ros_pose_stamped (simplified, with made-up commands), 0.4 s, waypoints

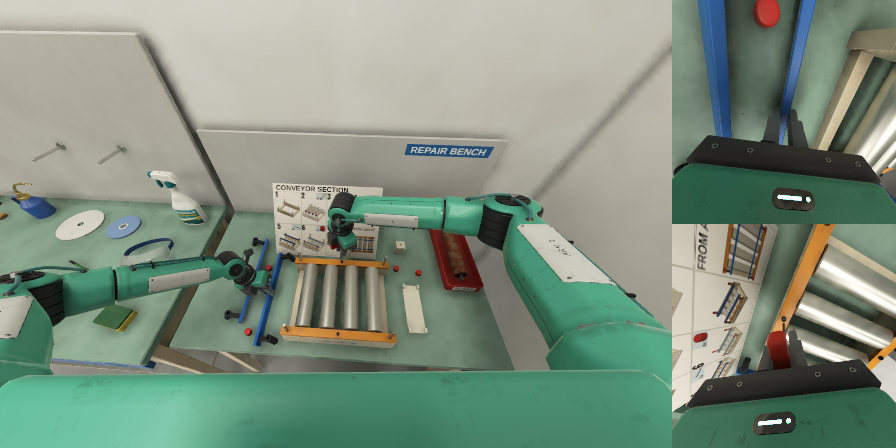R 569 -21 1024, 0 1 -100, -88 -48 -1, 15. L 481 243 882, -2 -37 -93, -7 -93 37, 11. Base. Camera 134 1 1674, 65 -1 -76, -1 -100 0
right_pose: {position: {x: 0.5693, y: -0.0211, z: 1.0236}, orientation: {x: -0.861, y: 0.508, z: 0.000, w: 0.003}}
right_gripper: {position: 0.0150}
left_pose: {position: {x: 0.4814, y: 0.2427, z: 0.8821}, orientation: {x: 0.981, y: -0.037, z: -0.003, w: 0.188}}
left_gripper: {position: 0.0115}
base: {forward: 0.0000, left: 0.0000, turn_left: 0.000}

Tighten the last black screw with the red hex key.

right_pose: {position: {x: 0.5697, y: -0.0175, z: 1.0251}, orientation: {x: -0.998, y: 0.056, z: 0.002, w: 0.003}}
right_gripper: {position: 0.0000}
left_pose: {position: {x: 0.4813, y: 0.2427, z: 0.8820}, orientation: {x: 0.981, y: -0.037, z: -0.004, w: 0.188}}
left_gripper: {position: 0.0000}
